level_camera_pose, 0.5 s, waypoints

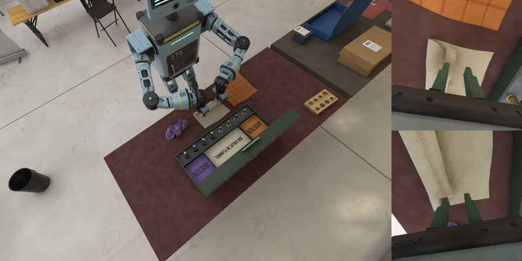R -53 1169 728, 0 100 0, 61 0 -79, 30. L 81 1168 830, 0 100 0, 61 0 -79, 30. Base. Camera 2036, -8 89 45, 100 9 0
R487792432500600500561500421030 L520792458500600500561500421030 B500500500

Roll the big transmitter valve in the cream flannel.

R489791429500600500561500421036 L523791454500600500561500420036
